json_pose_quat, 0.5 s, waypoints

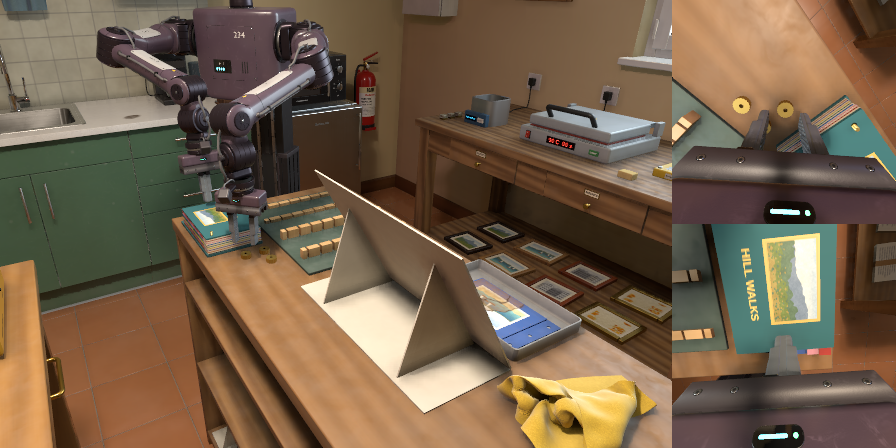R 469 83 77, 11 13 -99, 77 -63 0, 0. L 615 276 54, 0 1 -100, 6 -100 -1, 38. Base. Camera 1550 837 603, -85 -30 -43, -33 94 0
{"right": {"position": [0.469, 0.083, 0.077], "rotation": [0.037, -0.901, -0.426, -0.077], "gripper": 0.000}, "left": {"position": [0.615, 0.276, 0.054], "rotation": [0.003, -1.000, -0.029, 0.000], "gripper": 0.038}, "base": [0.000, 0.000, 0.000]}

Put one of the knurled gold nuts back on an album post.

{"right": {"position": [0.468, 0.083, 0.077]}, "left": {"position": [0.612, 0.274, 0.019], "rotation": [0.002, -0.986, -0.169, 0.003]}}
